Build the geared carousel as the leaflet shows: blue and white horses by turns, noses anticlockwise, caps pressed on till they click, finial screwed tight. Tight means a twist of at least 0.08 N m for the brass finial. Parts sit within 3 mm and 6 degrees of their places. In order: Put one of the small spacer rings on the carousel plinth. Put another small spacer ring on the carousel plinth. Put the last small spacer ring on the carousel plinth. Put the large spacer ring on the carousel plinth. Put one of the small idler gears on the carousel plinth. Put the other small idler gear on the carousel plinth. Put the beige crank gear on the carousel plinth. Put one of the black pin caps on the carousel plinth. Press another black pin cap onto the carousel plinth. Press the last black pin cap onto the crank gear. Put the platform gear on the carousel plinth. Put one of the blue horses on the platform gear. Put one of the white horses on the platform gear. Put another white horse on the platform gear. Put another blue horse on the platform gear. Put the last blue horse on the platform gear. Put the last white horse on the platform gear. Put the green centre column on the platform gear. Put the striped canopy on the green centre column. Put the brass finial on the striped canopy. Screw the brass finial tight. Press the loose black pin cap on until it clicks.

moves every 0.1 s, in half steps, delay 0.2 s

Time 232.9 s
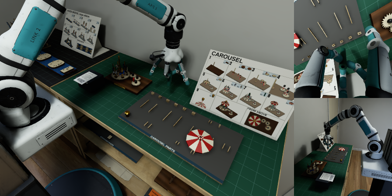C539 R526612435502600500547499588015t500485632i589471645m510512633r491512633l401468641e446506386

R411468570502496502500
R409470570
R409470570500498502500
R411468570500496502500
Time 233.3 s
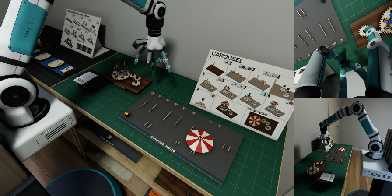C539 R507605451502600500545499589015t500485632i589471645m510512633r491512633l401468641e436501389

R413468571
R413468571
R411468570502498500500
R411470570
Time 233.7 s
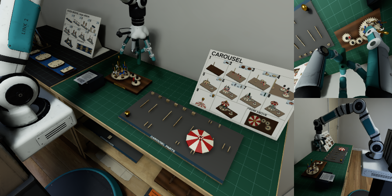C539 R488599467501600500544500590015t500485632i589471645m510512633r491512633l401468641e428499393

R411472568500498502500m497497497r503497497
R421480562500498502500
R435490553
R458504532
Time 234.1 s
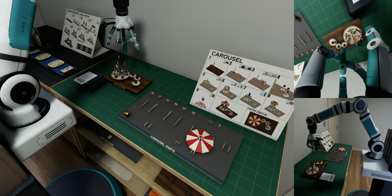C539 R468593483501600500543500590015t500485632i589471645m510512633r491512633l401468641e421499398

R481512512
R496510499
R500504498
hold
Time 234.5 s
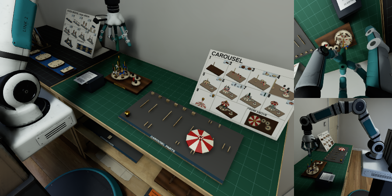C539 R458593491501600500542500591015t500485632i589471645m510512632r491512632l401468641e419501402

hold
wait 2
R501498494
R504498493
hold
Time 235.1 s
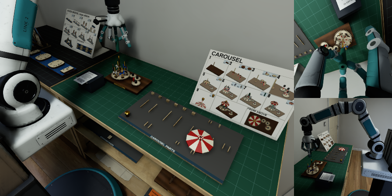C539 R458594491501600500542500591015t500485632i589471645m510512632r491512632l401468641e419501402

hold
hold
R500514498
R500530498
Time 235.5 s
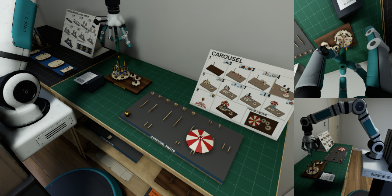C539 R459594491501600500542500591015t500485632i589471645m510512632r491512632l401468641e419501402

R500534498
R500528498
R500522498
R500516498
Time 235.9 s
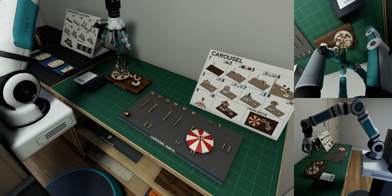C539 R459599491501600500542500591015t500485632i589471645m510512632r491512632l401468641e419502403

R501508496
hold
hold
Rm497498498
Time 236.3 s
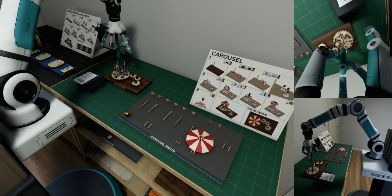C539 R459603491501600500542500591015t500485632i589471645m510512632r491512632l401468641e420503404

R500500498t500505497i501500499m496497498r504496497
R500510498t500507496m495496497r504495496
R498522498t500507495m495495496
R499532496r505495495
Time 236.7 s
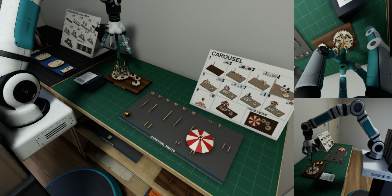C539 R459604491501600500542500591015t500485632i589471645m509513633r491512632l401468641e420503404

R499544496r505495496
R500552498
R500554498
R501546496
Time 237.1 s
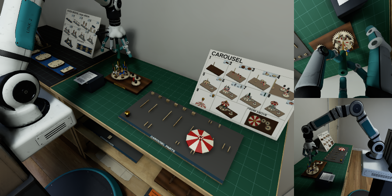C539 R458610491501600500542499591014t500485631i590471644m509512632r491513632l401468641e421504406

R499540494
R501540496
R500540498
R500542498
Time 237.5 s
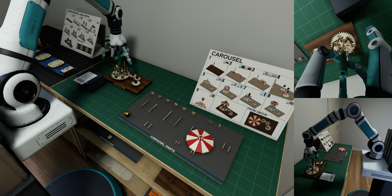C539 R458621491501600500542500591014t500486632i590471644m509513632r491513632l401468641e422507410

R498540498
R499534496
R501526496
R501514496
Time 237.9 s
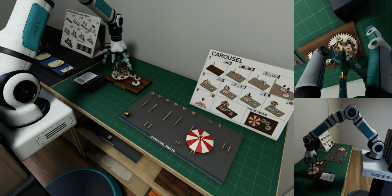C539 R458630491501600500542500591014t500486632i590471644m509513632r491513632l401468641e424511413

hold
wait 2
Rt500503498m498497498r502497498l499500500
Rt500499500m500499500r500499500
Rm500501500r500501500
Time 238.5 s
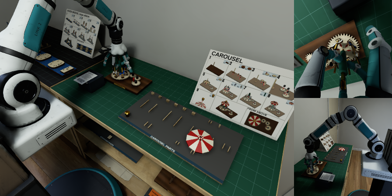C539 R458633491501600500542500591014t500486632i590471644m509513633r491513632l401468641e424512414

Rm500501500r500501500
R500498498t500499499m500501499r500501499l501500501
Rm501501499r499501499
Rt500496499m502503499r498503499l501500501
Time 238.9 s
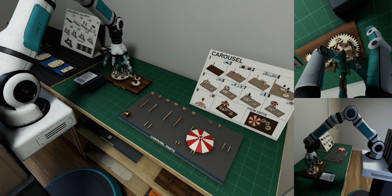C539 R458633491501600500542500591017t500484632i590471644m510514633r490514633l401468640e424512414

R500494498t500497500r498503500
R500476498i507498497r499502500l496499497
R503454497t500498501i512496493m502502501r499502501l491497493
R517440489t500496501i513496492m502503501r498503501l492497494
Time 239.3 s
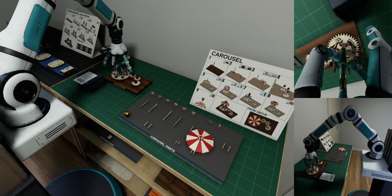C539 R458633491501600500542500591023t500481631i590471644m511516632r488516632l402468641e424512414

R539438482502502500500t500496501i513496491l494498495
R570456468i510496492l491497493
R595476460500504500500i508497494m501501500l492498493
R608492456498506500500i506498495l493498494
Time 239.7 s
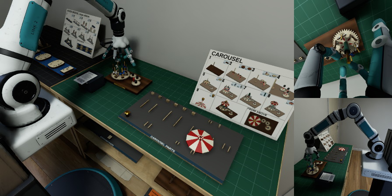C539 R464621489501600501543499590030t500477632i605466636m513519633r487519633l395466636e424508409

R610500455
R608506454500504500500
R608506454500506500500
R608508454500508500500i501500499
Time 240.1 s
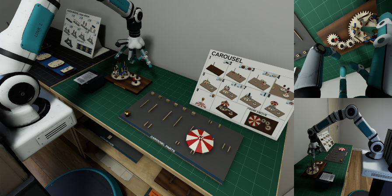C539 R490620479500600500546500589031t500476633i612464630m514520633r486519633l387464629e436510406

R608508454500506498500
R608506454500506498500
R608506454500506500500
R607508450500508500500
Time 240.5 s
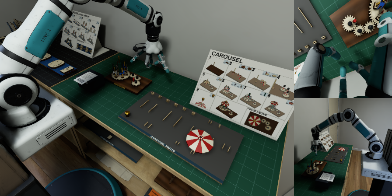C539 R511622470500600500550500587031t500476633i613464629m514520633r486519633l387464629e444515404

R604508445500508498500
R595506433500508498500
R583506420500506498500
R566508406500506498500
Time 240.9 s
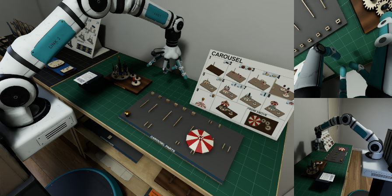C539 R534623459500600500554500584031t500476633i613464629m514520633r486519633l387464629e456524402

R550508394500508500500
R533508387500508500500
R522506384498506500500
R515506385498506498500
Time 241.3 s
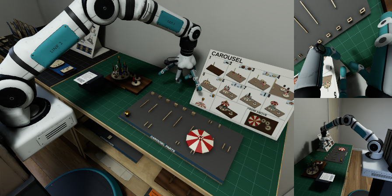C539 R547626438499600501559500581031t500476633i613464629m514520633r486519633l387464629e464526393

R513506384500508500500
R512506382500506500500
R514506382498506500500
R513506384498506500500
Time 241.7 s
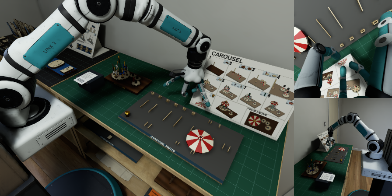C539 R551627413500600501563500578031t500476633i613464629m514520633r486519633l387464629e465521382

R513506384500506500500
R512508382500504500500
R513510384498504500500
R512518392498504500500
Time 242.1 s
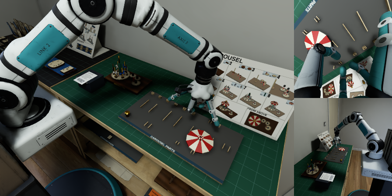C539 R554629388500600501566499575031t500476633i613464629m514520633r486519633l387464629e466518371

R511524406
R506528436500502500500
R501528467
R498518489
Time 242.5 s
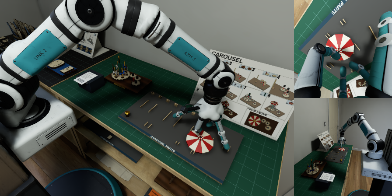C539 R557634366500600501567500574031t500476633i613464629m514520633r486519633l387464629e468520361

hold
hold
hold
hold
